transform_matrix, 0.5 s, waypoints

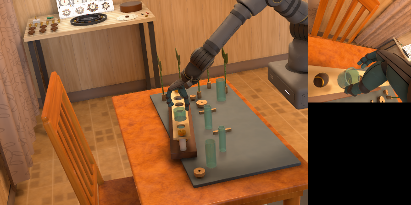R 572 97 150, 0 0 -100, 71 -71 0, 58, tips 13 3 105, 18 74 105, 3 75 105. Base. Camera 752 1483 845, -6 -90 -43, -99 12 -11
matrix: 0.708 0.707 -0.001 0.572 0.707 -0.708 0.004 0.097 0.002 -0.004 -1.000 0.150; gripper: 0.058; thumb: 0.013 0.003 0.105; index: 0.018 0.074 0.105; middle: 0.003 0.075 0.105
base: 0.000 0.000 0.000

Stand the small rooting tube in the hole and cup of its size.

matrix: 0.695 0.719 -0.003 0.566 0.719 -0.695 0.001 0.095 -0.001 -0.002 -1.000 0.154; gripper: 0.057; thumb: 0.013 0.005 0.105; index: 0.017 0.073 0.105; middle: 0.003 0.074 0.105
